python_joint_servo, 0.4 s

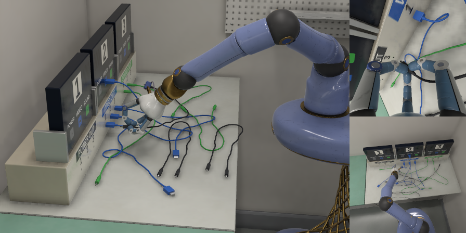R joints -57 57 -51 99 108 14 116, 690 172 891, 71 -2 -70, -70 2 -71, 6, tips 0 -8 128, 12 4 132, -12 6 132. Torso joints 524. Base. Camera 373 1686 1645, 10 -90 -42, -99 -11 1
arm.servo_j([-0.989, 0.997, -0.885, 1.721, 1.889, 0.243, 2.020])
arm.gripper.move(0.006)
arm.move_thumb(0.000, -0.008, 0.128)
arm.move_index(0.012, 0.004, 0.132)
arm.move_middle(-0.012, 0.006, 0.132)
torso.move(0.524)
base.move(0.000, 0.000, 0.000)

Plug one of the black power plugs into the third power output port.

arm.servo_j([-0.897, 1.159, -0.749, 1.461, 1.906, 0.118, 2.063])
arm.gripper.move(0.000)
arm.move_thumb(0.000, -0.008, 0.131)
arm.move_index(-0.010, 0.001, 0.113)
arm.move_middle(0.007, -0.002, 0.114)
